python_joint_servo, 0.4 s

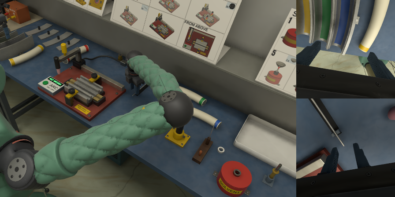R joints 128 40 -126 111 -70 69 75, 734 -171 69, 8 1 -100, -27 -96 -3, 35. L joints -54 86 81 114 99 -116 22, 507 651 167, 0 0 -100, 0 -100 0, 110. Torso joints 472. Camera -112 -808 992, 62 40 -68, 60 -79 8
right.servo_j([2.240, 0.695, -2.196, 1.933, -1.218, 1.212, 1.315])
right.gripper.move(0.035)
left.servo_j([-0.941, 1.501, 1.420, 1.989, 1.734, -2.018, 0.389])
left.gripper.move(0.110)
torso.move(0.472)

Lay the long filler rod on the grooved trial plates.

right.servo_j([2.154, 0.646, -2.144, 1.796, -1.227, 1.239, 0.979])
left.servo_j([-0.940, 1.501, 1.420, 1.990, 1.734, -2.019, 0.389])
